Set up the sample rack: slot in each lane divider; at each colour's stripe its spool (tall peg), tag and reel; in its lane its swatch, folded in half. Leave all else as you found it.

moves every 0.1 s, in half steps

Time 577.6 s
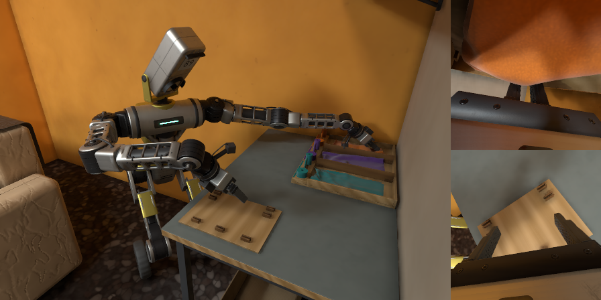C526 R505623424548579539563500423099e410591422 L675643537579562501499500600016e561608547

L496490500
L494484500
L494478502
L492474502
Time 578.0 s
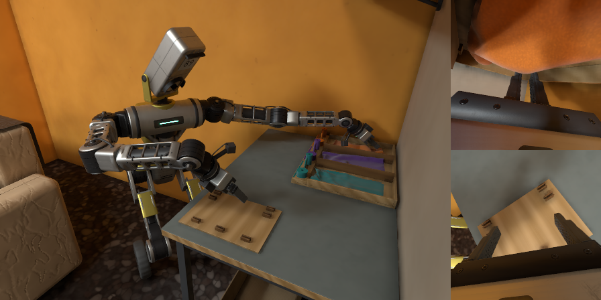C526 R505623424548579539563500423099e410591422 L674639537579562501499500600016e560608551

L488474502
L480474499494492506500
L470472495486484511500
L464468495483478513500
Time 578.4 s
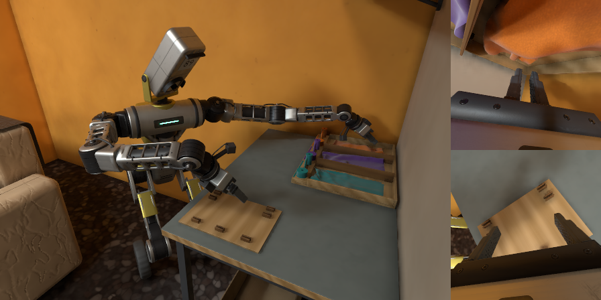C526 R505623424548579539563500423099e410591422 L669633537575566503491506599016e560607556

L464468497483478513500
L464470497483478515500
L464470497483478515500
L462468496483478515500
